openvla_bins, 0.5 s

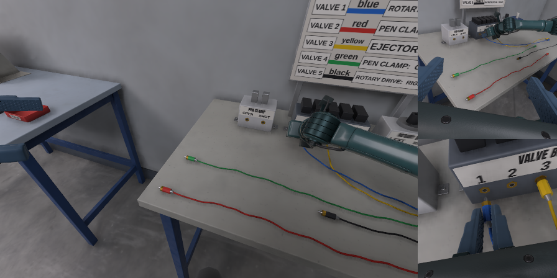R 307 -16 632, 26 4 96, 95 19 -27, 12. L -255 -20 265, 87 -9 49, 44 60 -67, 110. Base. Head 0 38. Camera 1279, 0 -79 -62

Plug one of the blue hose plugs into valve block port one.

131 124 132 128 128 128 0 128 128 128 128 128 128 255 128 128 128 128 128
